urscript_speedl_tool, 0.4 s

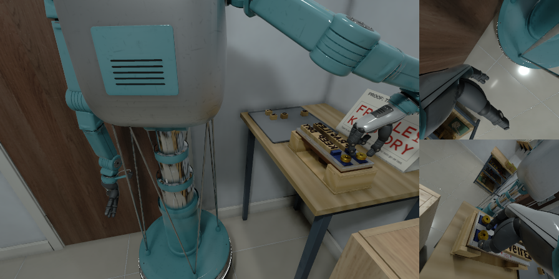R 415 360 500, 0 100 0, -100 0 8, 18, tips 15 24 125, 15 70 126, 6 43 74. L -435 726 611, -4 57 -82, 25 -79 -56, 96, tips 15 12 123, 21 -106 124, 4 -106 125. Base. Camera 1268, -1 52 85, 100 3 0

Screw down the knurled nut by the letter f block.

speedl(in_tool([0.000, 0.000, 0.012, 0.00, 0.00, 0.00]), a=5) # right
rq_move(208) # right
set_thumb([0.000, 0.000, 0.000]) # right
set_index([0.000, 0.000, 0.000]) # right
set_middle([0.000, 0.000, 0.000]) # right
speedl(in_tool([0.000, 0.000, 0.000, 0.00, 0.00, 0.00]), a=5) # left
rq_move(0) # left
set_thumb([0.000, 0.000, 0.000]) # left
set_index([0.000, 0.000, 0.000]) # left
set_middle([0.000, 0.000, 0.000]) # left
set_base([0.000, 0.000, 0.000])
